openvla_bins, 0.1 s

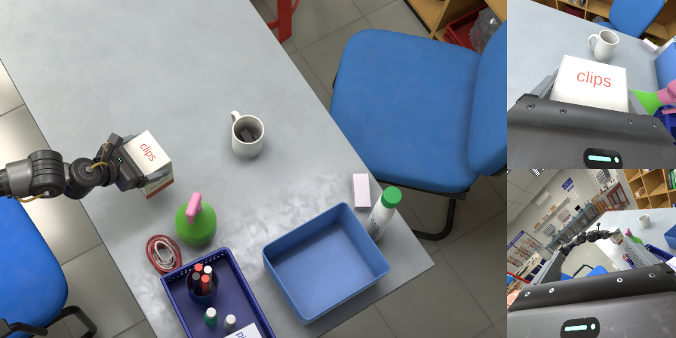R -128 389 1473, -27 -87 42, 86 -2 52, 110. L -239 -32 1950, 65 -25 71, 60 75 -29, 98. Camera 1963, 5 -38 -92

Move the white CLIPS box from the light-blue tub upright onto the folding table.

128 128 128 128 128 128 255 123 133 138 128 128 128 203
